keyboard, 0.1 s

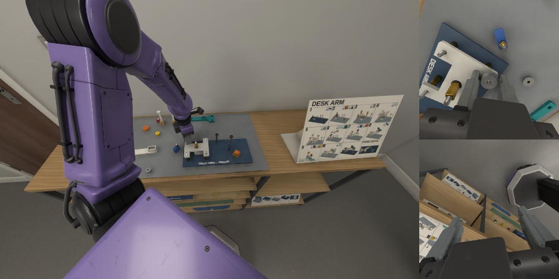R 468 314 21, 0 100 0, -64 0 -77, 94. L -110 533 425, 0 100 0, -45 0 89, 33. Base. Head 34 52. Camera 614, 0 78 62, 100 0 0

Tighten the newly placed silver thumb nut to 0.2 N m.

L> d1 x33
